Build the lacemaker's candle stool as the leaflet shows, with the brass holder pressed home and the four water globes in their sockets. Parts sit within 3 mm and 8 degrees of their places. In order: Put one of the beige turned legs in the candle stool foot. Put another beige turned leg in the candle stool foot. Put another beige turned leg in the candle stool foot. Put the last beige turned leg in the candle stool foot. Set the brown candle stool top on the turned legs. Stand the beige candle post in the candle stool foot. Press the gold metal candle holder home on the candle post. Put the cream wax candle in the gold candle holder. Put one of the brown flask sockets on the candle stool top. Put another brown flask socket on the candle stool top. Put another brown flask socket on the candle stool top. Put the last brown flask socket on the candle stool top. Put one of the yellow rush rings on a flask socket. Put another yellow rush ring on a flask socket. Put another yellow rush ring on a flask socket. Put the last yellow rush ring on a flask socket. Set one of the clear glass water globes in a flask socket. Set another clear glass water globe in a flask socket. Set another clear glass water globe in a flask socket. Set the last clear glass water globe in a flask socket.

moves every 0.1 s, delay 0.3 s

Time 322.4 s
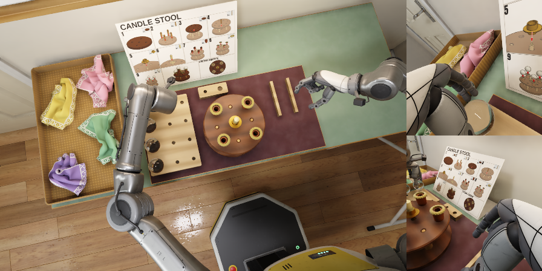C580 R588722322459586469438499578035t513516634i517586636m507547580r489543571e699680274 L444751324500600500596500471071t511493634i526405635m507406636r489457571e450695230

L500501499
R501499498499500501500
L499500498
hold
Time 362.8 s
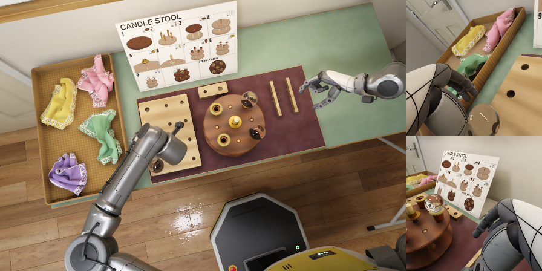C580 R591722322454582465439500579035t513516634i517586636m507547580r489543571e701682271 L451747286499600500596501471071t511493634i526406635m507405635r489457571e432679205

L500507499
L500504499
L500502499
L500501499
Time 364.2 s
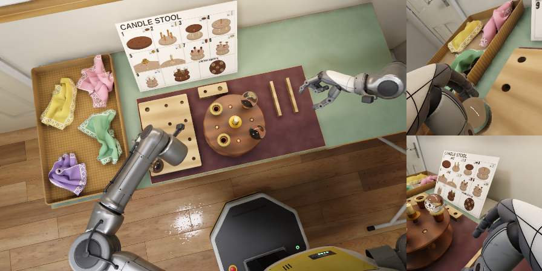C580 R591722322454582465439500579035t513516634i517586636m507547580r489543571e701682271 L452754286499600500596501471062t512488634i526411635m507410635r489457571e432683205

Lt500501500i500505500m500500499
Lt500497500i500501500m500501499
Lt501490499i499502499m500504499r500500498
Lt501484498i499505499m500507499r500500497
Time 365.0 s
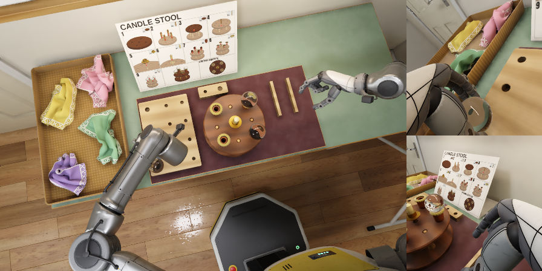C580 R591722322454582465439500579035t513516634i517586636m507547580r489543571e701682271 L452754286499600500596501471052t513484634i526417635m507416635r489457569e432683205

Lt501485499m500508499r500500497
Lt501485499r500499497
Lt501485498r500499497
Lt501485498
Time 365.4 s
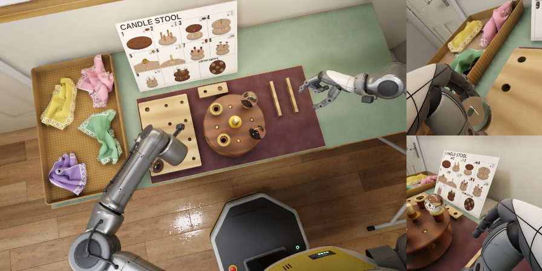C580 R591722322454582465439500579035t513516634i517586636m507547580r489543571e701682271 L452754286499600500596501471051t513484634i526417635m507416635r489457566e432683205

Lt501485498r500499498
Lt501485498
Lt500485498r499498499
Lt500485498
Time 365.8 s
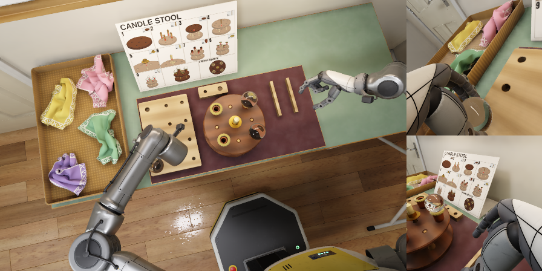C580 R591722322454582465439500579035t513516634i517586636m507547580r489543571e701682271 L452754286499600500596501471051t513484634i525417635m507416635r489455561e432683205

Lt500485498
Lt500485498
Lt500485498
L500498500t500485498
L500496500t500485498
L501494499t500485498
L501492499t500485498
L500491499t500485498
L500488499t500485498
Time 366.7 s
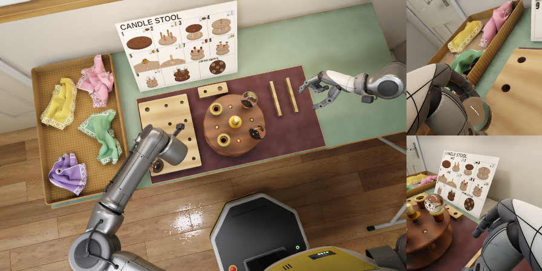C580 R591722322454582465439500579035t513516634i517586636m507547580r489543571e701682271 L452754286499600500596501471051t513484634i525417635m507416635r488453560e432683206

L500487499t500485498
L500486499t500485498i500507500
L500487499t500485498
L500487499t500485498
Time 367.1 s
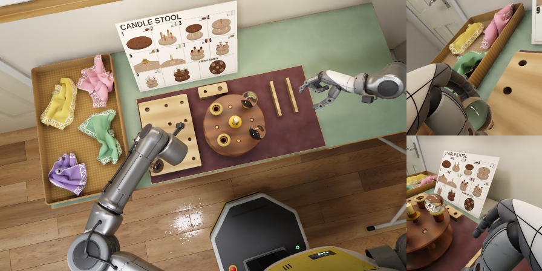C580 R591722322454582465439500579035t513516634i517586636m507547580r489543571e701682271 L452751286499600500596501471051t513484634i525417635m507416635r488453560e432681205

L500488499t500485498i499507499
L500490499t500485498
L500492498t500485498
L500493499t500485498
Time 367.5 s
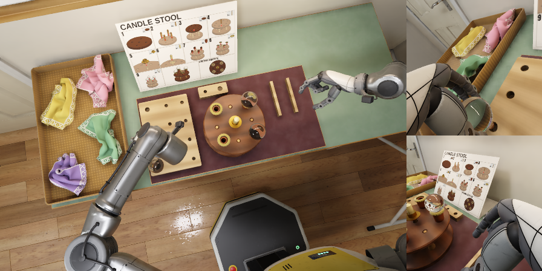C580 R591722322454582465439500579035t513516634i517586636m507547580r489543571e701682271 L452745286499600500596501471051t513484634i526417636m507416635r488453560e432678205

L500495499t500485498
L500497499t500485498
Lt500485498
Lt500485498
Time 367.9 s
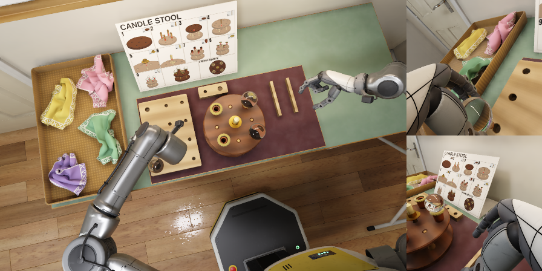C580 R591722322454582465439500579035t513516634i517586636m507547580r489543571e701682271 L452742286499600500596501471051t513484634i526417636m507416635r488453560e432677205

Lt500485498
Lt500485498
L501498499t500485498
L501496499t500485498
L501494500t500485498
L501491500t500485498e500502501
L502489500500501500500t500485498
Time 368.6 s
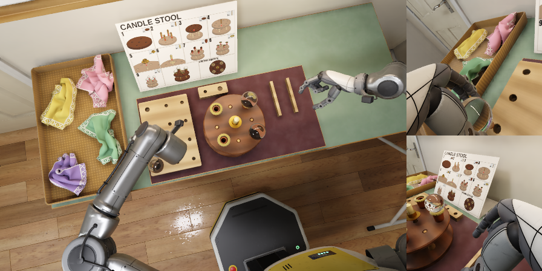C580 R591722322454582465439500579035t513516634i517586636m507547580r489543571e701682271 L452741286499600500596501471051t513484634i526417636m507416635r488453560e432677205

L502486499500503500500t500485498
L502482500500504500500t500485498
L503479500500505500500t500485498
L504476500500507500500t500485498
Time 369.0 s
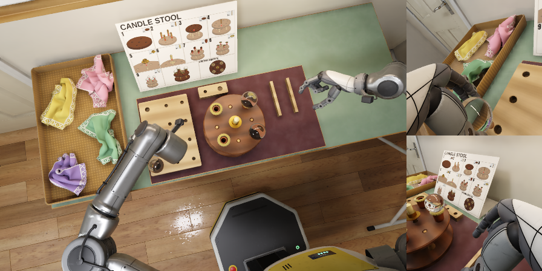C580 R591722322454582465439500579035t513516634i517586636m507547580r489543571e701682271 L452738286499600500595501470051t513484634i526417636m507416635r488453560e432676205

L505473501500509500500t500485498
L506470502500510500500t500485498
L508468503500511499500t500485498
L512468505500512499500t500485498
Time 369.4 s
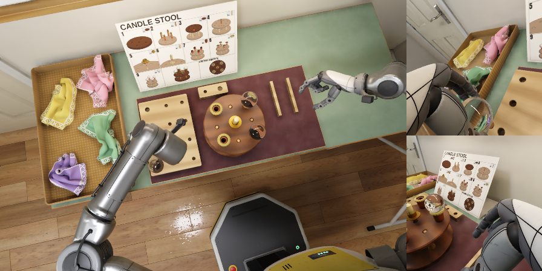C580 R591722322454582465439500579035t513516634i517586636m507547580r489543571e701682271 L453729287499600501592501462051t513484634i526417636m507416635r488453560e431672203

L519471508500513500500t500485498m500508498
L526477511500514500500t500485498
L531485514500515500500t500485498
L534493516500515500500t500485498
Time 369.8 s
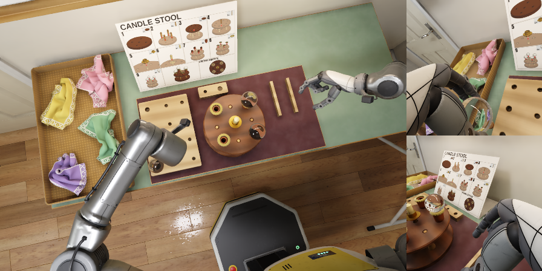C580 R591722322454582465439500579035t513516634i517586636m507547580r489543571e701682271 L458717289500600500585500447051t513484634i526417636m507416635r488453560e431666202

L536497516500514500500t500485498
L536499516500514499500t500485498
L536499515501515499500t500485498
L536498515501515499500t500485498
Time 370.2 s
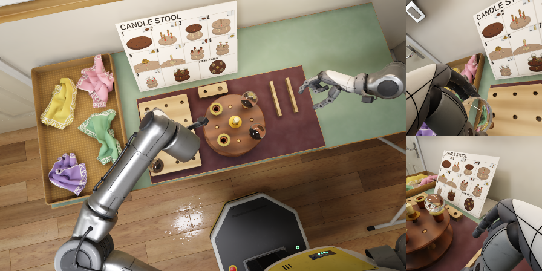C580 R591722322454582465439500579035t513516634i517586636m507547580r489543571e701682271 L471712296499600500572501430051t513484634i526417636m507416635r488453560e433664209

L535498515501514500500t500485498
L534498515500512500500t500485498
L533498515500512500500t500485498
L530498514501511499500t500485498
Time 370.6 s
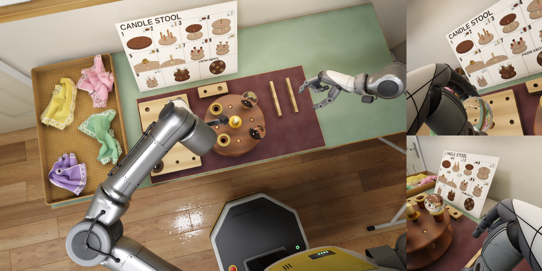C580 R591722322454582465439500579035t513516634i517586636m507547580r489543571e701682271 L484712302500600500558500418051t513484634i526417636m507416635r488453560e438666218

L527498511501510499500t500485498
L524499510501508500500t500485498
L522500508500507500500t500485498
L519501507500505499500t500485498
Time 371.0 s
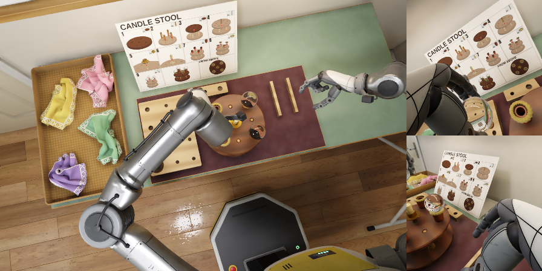C580 R591722322454582465439500579035t513516634i517586636m507547580r489543571e701682271 L499711310500600500541500409051t513484634i526417636m507416635r488453560e444667227

L516502506501504499500t500485498
L512503505t500485498
L509504503t500485498
L506504501t500485498
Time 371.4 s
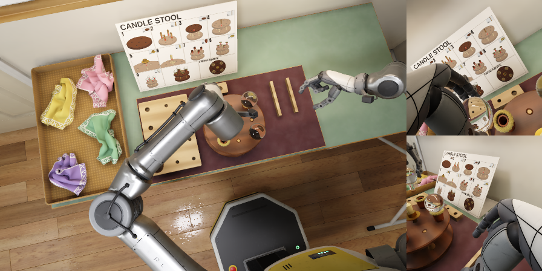C580 R591722322454582465439500579035t513516634i517586636m507547580r489543571e701682271 L507712313500600500533500406051t513484634i526417636m507416635r488453560e449667233

L503503500t500485498
Lt500485498
L500500499t500485498
Lt500485498
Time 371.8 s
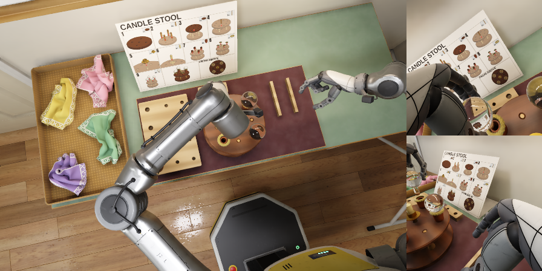C580 R591722322454582465439500579035t513516634i517586636m507547580r489543571e701682271 L512714316500600501531500405051t513484634i526417636m507416635r488453560e452669236

Lt500485498
Lt500485498
L499499498t500485498
L498501498501500500500t500485498
L498504499t500485498
L498505499502500500500t500485498
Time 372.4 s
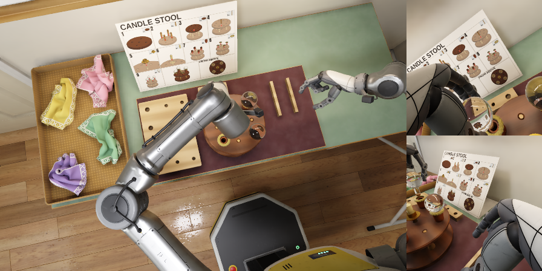C580 R591722322454582465439500579035t513516634i517586636m507547580r489543571e701682271 L512714316500600501531501405051t513484634i526417636m507416635r488453560e452669236

L499504498t500485498
L499503498t500485498
L499502499t500485498
L499502499t500485498
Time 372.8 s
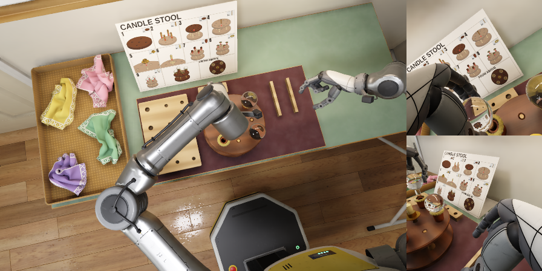C580 R591722322454582465439500579035t513516634i517586636m507547580r489543571e701682271 L512716316500600502531502405051t513484634i526417636m507416635r488453560e451670236

L500502499t500485498
L500503498t500485498
L500502498t501485498
Lt501485498
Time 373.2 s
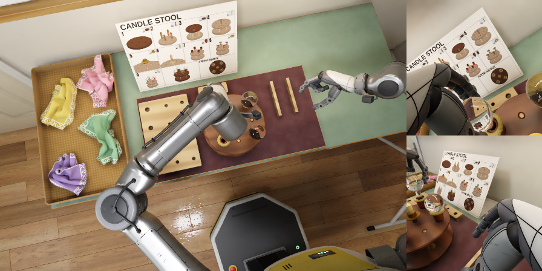C580 R591722322454582465439500579035t513516634i517586636m507547580r489543571e701682271 L512718316500600503531503405051t513484634i526417636m507416635r488453560e451671235

Lt501485498
Lt501485498
Lt501485498
L499499499t501485498
L499501499t501485498
L500502499t501485498
L500503498t501485498
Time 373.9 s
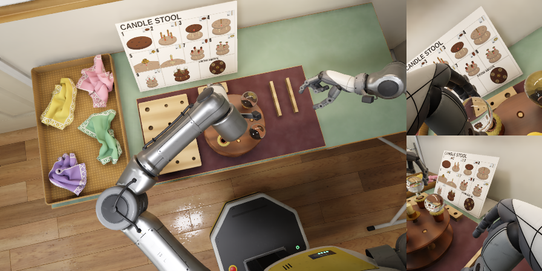C580 R591722322454582465439500579035t513516634i517586636m507547580r489543571e701682271 L512719316500600503531503405051t513484634i526417636m507416635r488453560e451672235

L500503498t501485498
L499503498t501485498
L500502499t501485498
Lt501485498
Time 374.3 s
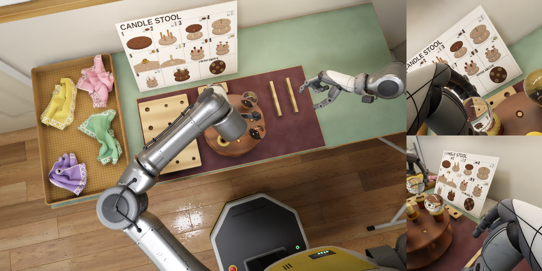C580 R591722322454582465439500579035t513516634i517586636m507547580r489543571e701682271 L512720316500600503531503405051t513484634i526417636m507416635r488453560e451672235

Lt501485498
Lt501485498
Lt501485498
L499499498t501485498
L499501498t501485498
L499502498t501485498
L499502499t501485498
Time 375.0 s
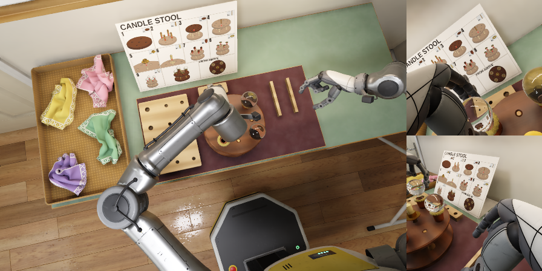C580 R591722322454582465439500579035t513516634i517586636m507547580r489543571e701682271 L512721316500600503531503405051t513484634i526417636m507416635r488453560e451673235

L499502499t501485498
L499503499t501485498
L499503498t501485498
L499502498t501485498
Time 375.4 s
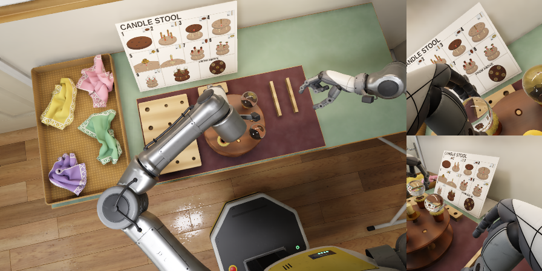C580 R591722322454582465439500579035t513516634i517586636m507547580r489543571e701682271 L512723316500600503531503405051t513484634i526417636m507416635r488453560e451673235

L499502498t501485498
L500503498t501485498
L500503498t501485498
L500503499t501485498e501507501
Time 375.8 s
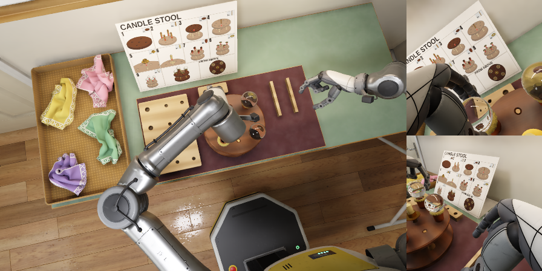C580 R591722322454582465439500579035t513516634i517586636m507547580r489543571e701682271 L512724316500600503531503405051t513484634i526417636m507416635r488453560e451674235

Lt501485498
L499500499t501485498
Lt501485498
Lt501485498
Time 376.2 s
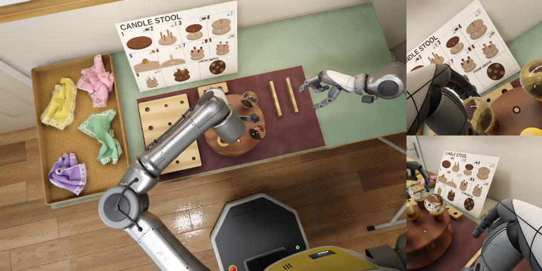C580 R591722322454582465439500579035t513516634i517586636m507547580r489543571e701682271 L512726316500600503531503405051t513484634i526418636m507416635r488453560e451676235

Lt501485498
L499500498t500492499i499503499m500504499
Lt500501500i500501500m500501500
Li500499500m500499500
hold
Lt500501500i500499500m500499500
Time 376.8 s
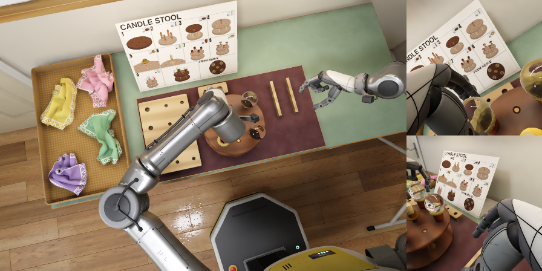C580 R591722322454582465439500579035t513516634i517586636m507547580r489543571e701683271 L512726316500600503531503405051t513484634i526417635m507416635r488453560e451676235

Li500499500m500499500
Lt499504500i500495500m500495500
Lt499506500i500491500m500492500r500502505
Lt499506500i500491500m500492500r501503507
Lr501503507
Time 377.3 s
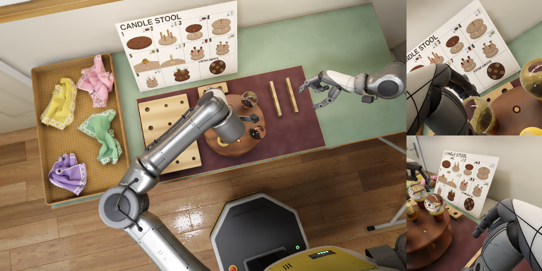C580 R591722322454582465439500579035t513516634i517586636m507547580r489543571e701683271 L512726316500600503531503405056t512487634i526415636m507414635r488453560e451676235

Lt500501500i499498500r500501506
Lr500500504
hold
hold
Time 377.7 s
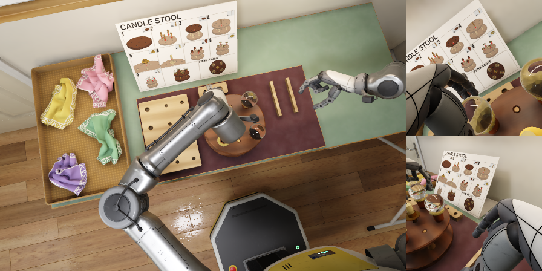C580 R591722322454582465439500579035t513516634i517586636m507547580r489543571e701683271 L512726316500600503531503405071t511493634i526406636m507405635r489457568e451676235

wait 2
L499498499
L499497499
L500494499
L500490499
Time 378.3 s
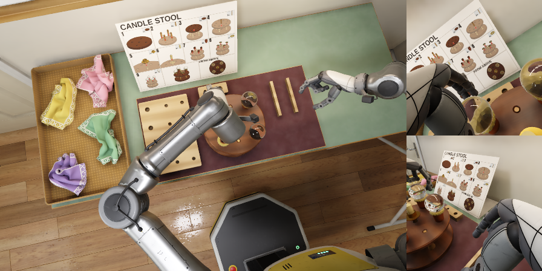C580 R591722322454582465439500579035t513516634i517586636m507547580r489543571e701683271 L512726316500600503531503405071t511493634i525405636m507405635r489457571e451676235

L500486499
L499482498
L499478498
L497475496
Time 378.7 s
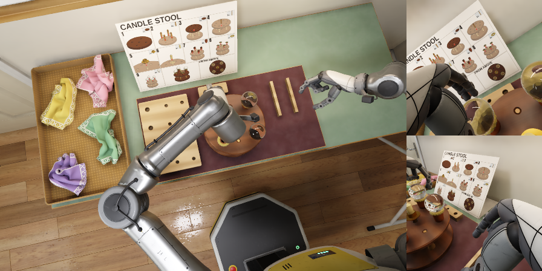C580 R591722322454582465439500579035t513516634i517586636m507547580r489543571e701683271 L512724316500600503531503405071t511493634i525405636m507405635r489457571e451675235

L491477492
L482481485
L476489479500499500500
L472496475500497500500
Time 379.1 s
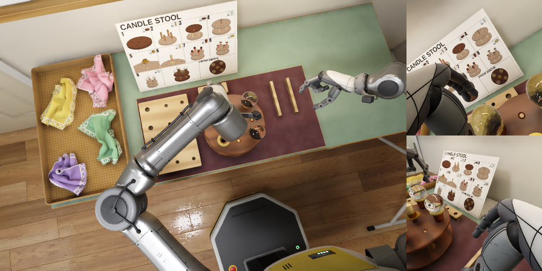C580 R591722322454582465439500579035t513516634i517586636m507547580r489543571e701683271 L511716315500600503531503405071t511493634i525405636m507405635r489457571e451670235

L471500474499495499500
L471502475499493499500
L471504475499491500500
L471505475499489500500
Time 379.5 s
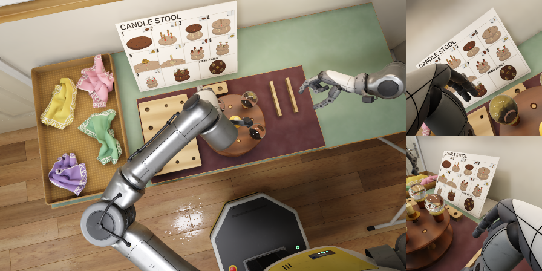C580 R591722322454582465439500579035t513516634i517586636m507547580r489543571e701683271 L503711308500600503533503406071t511493634i525405636m507405635r489457571e444667226

L471506475499487500500
L472507475499485500500
L472507474499484500500
L471508474499483500500
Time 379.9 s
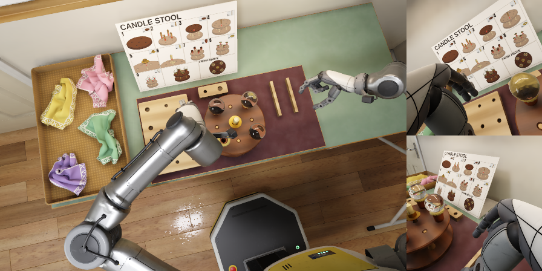C580 R591722322454582465439500579035t513516634i517586636m507547580r489543571e701683271 L492712299500600503542502409071t511493634i525405636m507405635r489457571e436666215

L471507474499482501500
L471507474499482501500
L471507475499482500500
L472507475499483500500
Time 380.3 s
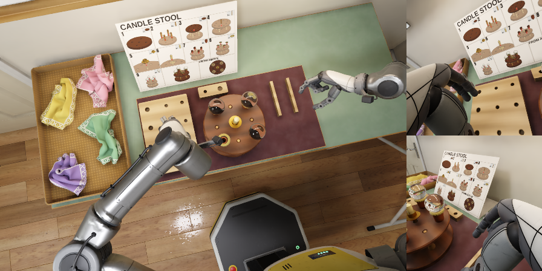C580 R591722322454582465439500579035t513516634i517586636m507547580r489543571e701683271 L480715288501600502561501421071t511493634i525405636m507405635r489457571e432665205

L473508475499484500500
L474508476499484500500
L478513479499485500500
L483520484499487501500
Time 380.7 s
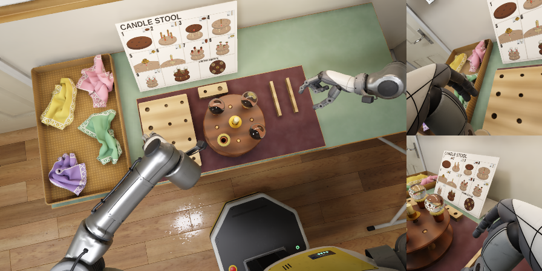C580 R591722322454582465439500579035t513516634i517586636m507547580r489543571e701683271 L467719276500600502581501442071t511493634i525405636m507405635r489457571e429665196

L489526489499489501500
L495527495500491500500
L499527498500493500500
L500526499500495500500
